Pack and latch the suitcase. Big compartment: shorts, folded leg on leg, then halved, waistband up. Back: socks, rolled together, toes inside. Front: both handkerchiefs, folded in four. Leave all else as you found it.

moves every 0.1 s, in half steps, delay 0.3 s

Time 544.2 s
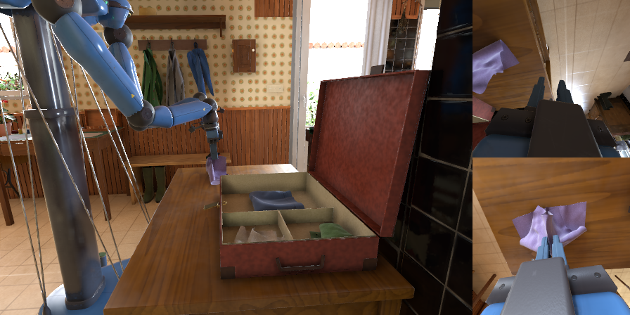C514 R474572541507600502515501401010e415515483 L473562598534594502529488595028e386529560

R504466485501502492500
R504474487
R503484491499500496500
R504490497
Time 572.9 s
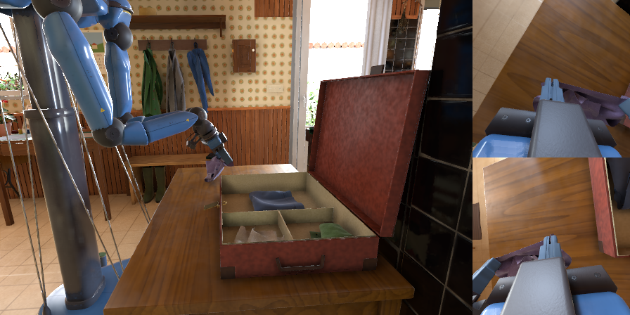C514 R492570517551584519512515402002e398527459 L480572558551585511534492406003e370530555

R505446503499504494500 L519440505499516494500
R502442502499502494500 L517440503499512496500
R500442500499502496500 L514438502499510496500
R502442500499504496500 L512438500499510494500
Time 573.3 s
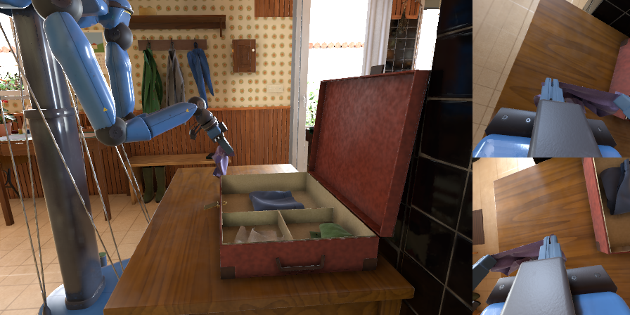C514 R493559518554582517509514401002e399527461 L485559560556583502520489403003e374530554

R502442502499504494500 L512438500499510494500
R500442502499502494500 L512438502499510496500
R500454502499502496500 L510450502499508496500
R500468502 L506468501
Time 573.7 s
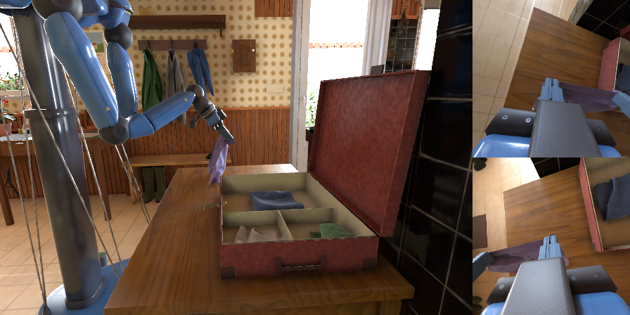C514 R494546518558580515507514401002e401526463 L488546560559580497511488401003e380530555

R500484500 L504484499500502498500
hold
hold
R500500500 L498500500
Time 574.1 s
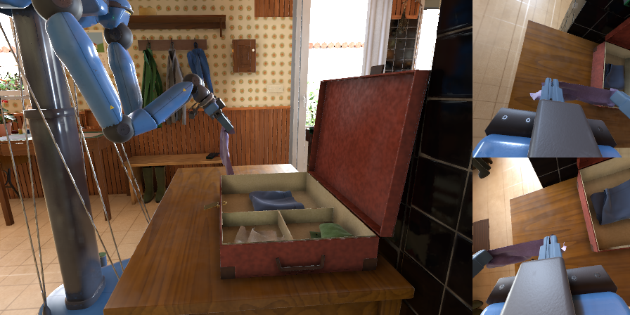C514 R494536519561578514506513401002e403525465 L491535561561579493505487401002e386529556

hold
hold
hold
L500500500
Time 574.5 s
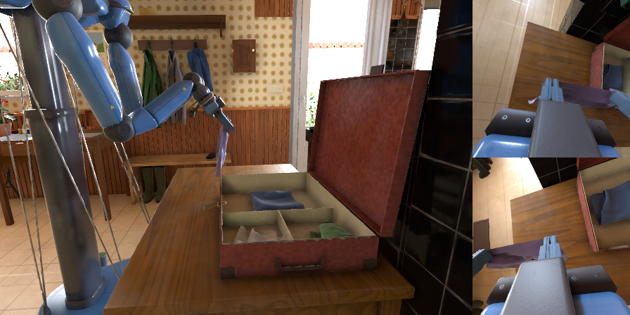C514 R494535518561578514506513401002e403525465 L491534560562578492504487401002e386529556

hold
hold
hold
hold
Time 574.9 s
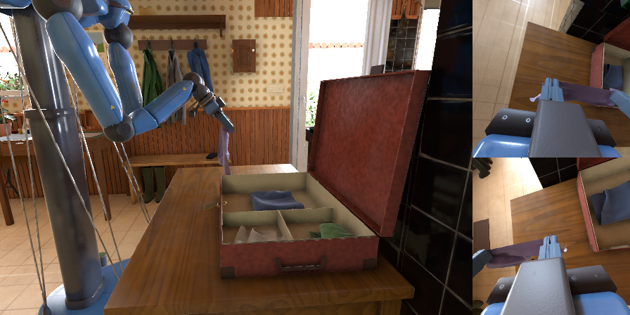C514 R494535519561578514506513401002e403525465 L491534560562578492505487401002e386529556

hold
hold
hold
hold
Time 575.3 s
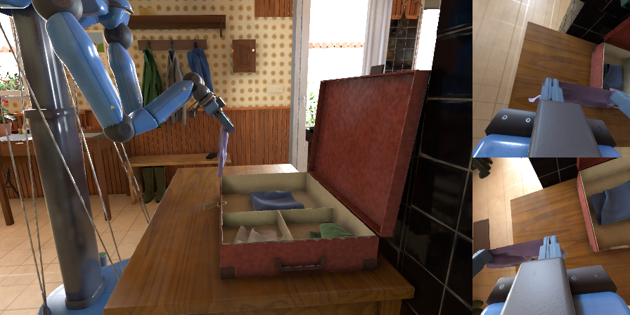C514 R494535519561578514506513401002e403525465 L491534560562578492505487401002e386529556

hold
hold
hold
hold
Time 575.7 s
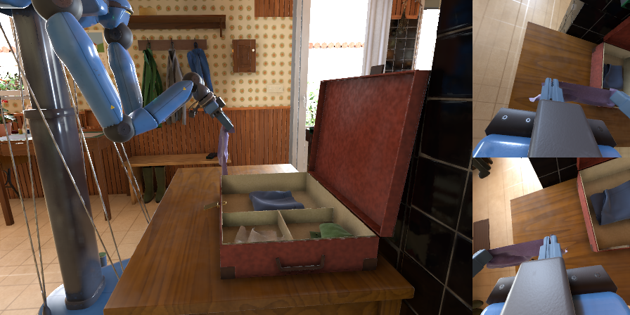C514 R494535519561578514506513401002e403525465 L491534560562578492505487401002e386529556

hold
hold
hold
hold
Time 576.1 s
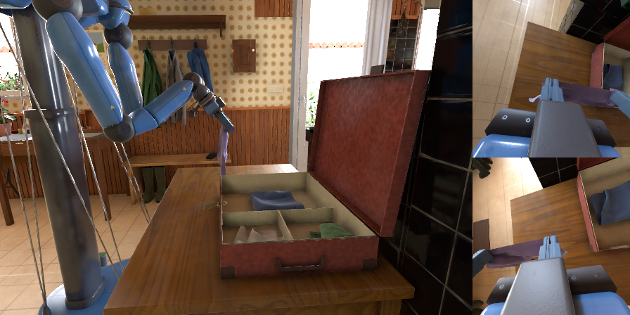C514 R494535519561578514506513401002e403525465 L491534560562578492505487401002e386529556

hold
hold
hold
hold
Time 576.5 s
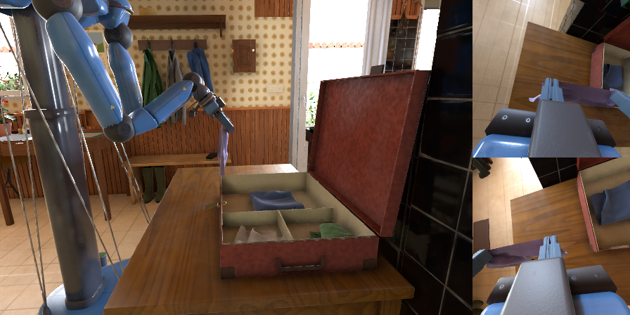C514 R494535519561578514506513401002e403525465 L491534560562578492505487401002e386529556

hold
hold
hold
hold
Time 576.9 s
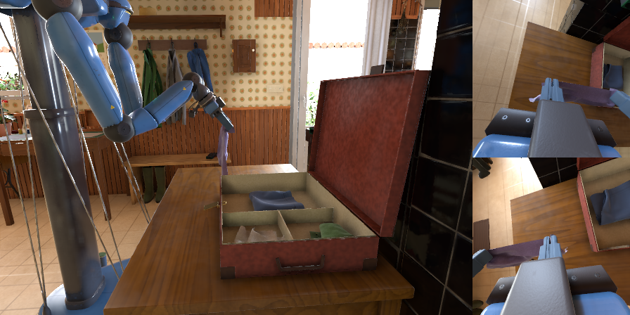C514 R494535519561578514506513401002e403525465 L491534560562578492505487401002e386529556

hold
hold
R500512502 L502512500500500502500
R502526502500500502500 L502526502501500504500
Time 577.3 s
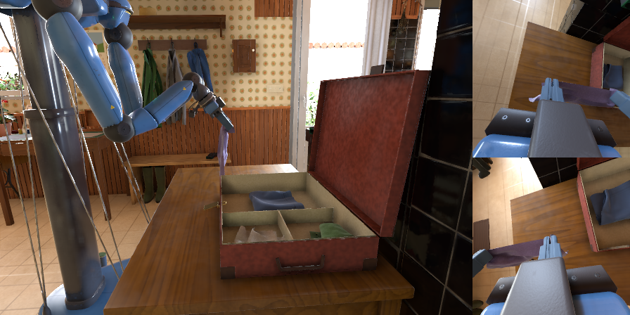C514 R494535519561578514506513401002e403525465 L491534560562578492505487401002e386529556

R500538502501500506500 L500538502499500504500
R494542503501498506500 L494542503499500506500
R482540503501498506500 L482542501501502506500
R470538503 L470536501501502504500
